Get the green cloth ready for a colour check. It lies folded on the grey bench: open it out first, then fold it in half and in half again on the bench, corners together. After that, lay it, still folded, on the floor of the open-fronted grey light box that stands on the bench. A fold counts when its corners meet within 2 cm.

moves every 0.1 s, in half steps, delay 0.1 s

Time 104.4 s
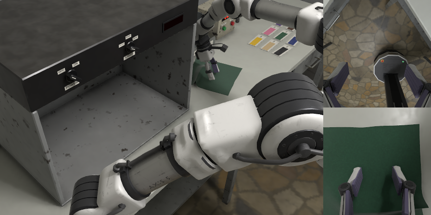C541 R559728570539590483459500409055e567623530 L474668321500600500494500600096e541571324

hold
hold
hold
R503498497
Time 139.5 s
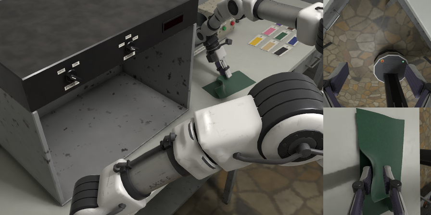C541 R572727568547584473553448433022e571625532 L474668321500600500494500600096e541571324

R487482515511498510503
R489470515511502512500
R493458512509504510500
R497458507504504507500
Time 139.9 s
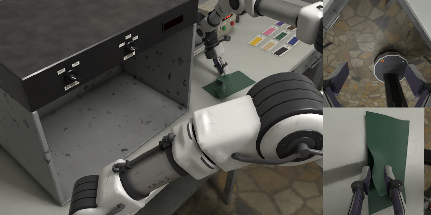C541 R570724571544587477556453431025e573620534 L473668321500600500494500600096e541571324

R500464502501504504500
R502478500
hold
hold
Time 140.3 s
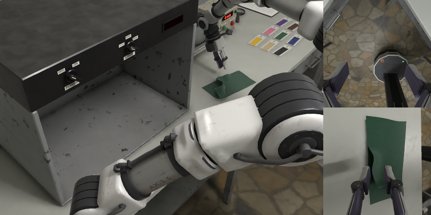C541 R569717573539589478556458428025e579613538 L474668321500600500494500600096e541571324

hold
hold
R504496493500508500497
R504496489501518498500
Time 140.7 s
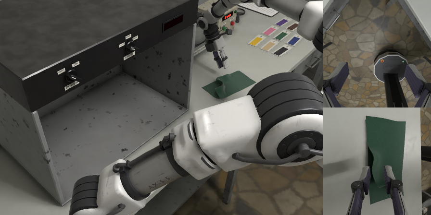C541 R568717573539589478555458428025e579613538 L474668321500600500494500600096e541571324

R502498483503526497500
R501498479503532495500
R503498477503536495500
R505498476503536495496
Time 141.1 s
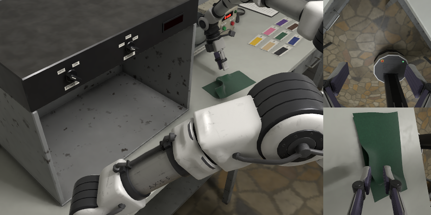C541 R568717571537589473542458419022e579613538 L474668321500600500494500600096e541571324

R505498476503536495500
R505498478503538493500
R503498479502538491500
R503498479502536491497
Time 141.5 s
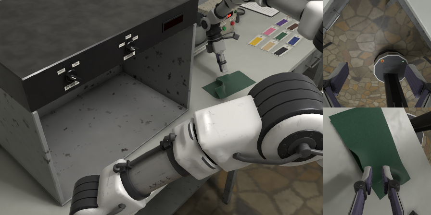C541 R569718566533588465514459410018e581613539 L474668321500600500494500600096e541571324

R501496477500536492500
R501496477500536492500
R503496479500536492500
R503498479500536490497
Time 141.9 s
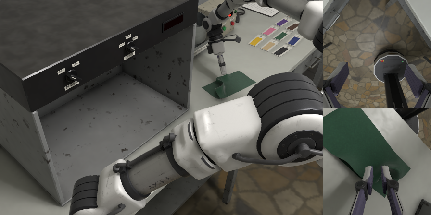C541 R568718562528586458488459409015e582614539 L474668321500600500494500600096e541571324

R503498479500536490500
R503496479500536490500
R504496481500538490500
R504496481500536490497
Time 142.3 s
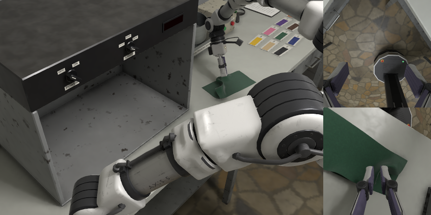C541 R568718559523584451462461416012e583614540 L474668321500600500494500600096e541571324

R504496481497536488500
R504496483497536488500
R505498485497536488500
R504498483498534490500
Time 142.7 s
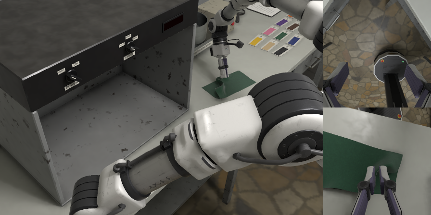C541 R568719556516582445438465430008e586614541 L474668321500600500494500600096e541571324

R507496484497534488500
R507496486497536488503
R509498488495536487503
R509498488495536487500
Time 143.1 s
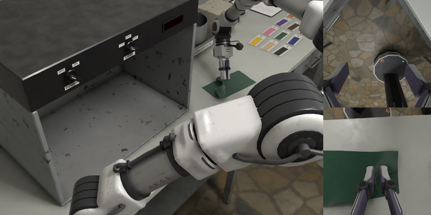C541 R569719553508580440420469448011e589614542 L474668321500600500494500600096e541571324

R510498489495534487497
R510498489497534488500
R515500492497534486500
R517500494495534487500
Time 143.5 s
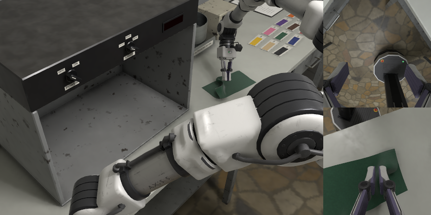C541 R570720552500577436407477471006e592615543 L474668321500600500494500600096e541571324

R519500495495536487500
R517502494495534487500
R515504494497532488500
R514510497498526490500
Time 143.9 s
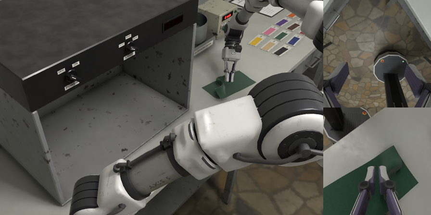C541 R573721551492575434401486495006e597616544 L474668321500600500494500600096e541571324

R510522498501518496500
R507534496
R503526495504502499500
hold
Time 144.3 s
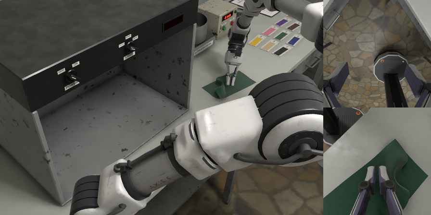C541 R575727551488575436401489506006e592619543 L474668320500600500494500600096e541571324

hold
hold
R503496497
R501498498500498502500
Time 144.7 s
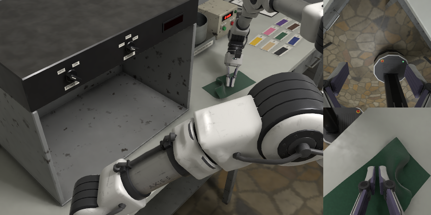C541 R575727551488576436401489506006e591620542 L474668321500600500494500600096e541571324

R501502498
R503504497
R503504497
R503504497
